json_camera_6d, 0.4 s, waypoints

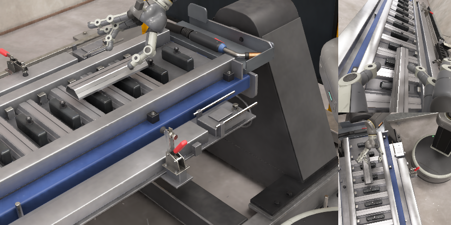R -137 -174 1642, -61 79 7, -71 -59 40, 70, tips 0 -49 176, 30 122 159, 0 45 178, -30 122 159. Camera 943, -6 -83 -56
{"arm": {"position": [-0.137, -0.174, 1.642], "rotation": [-0.352, -0.195, -0.916, -0.707, -0.586, 0.396], "gripper": 0.070, "thumb": [0.000, -0.049, 0.176], "index": [0.030, 0.122, 0.159], "middle": [0.000, 0.045, 0.178], "ring": [-0.030, 0.122, 0.159]}}

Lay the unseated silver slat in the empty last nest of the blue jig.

{"arm": {"position": [-0.153, -0.172, 1.694], "rotation": [-0.395, -0.157, -0.905, -0.639, -0.660, 0.394], "gripper": 0.076, "thumb": [0.000, -0.050, 0.176], "index": [0.030, 0.125, 0.157], "middle": [0.000, 0.048, 0.178], "ring": [-0.030, 0.125, 0.157]}}
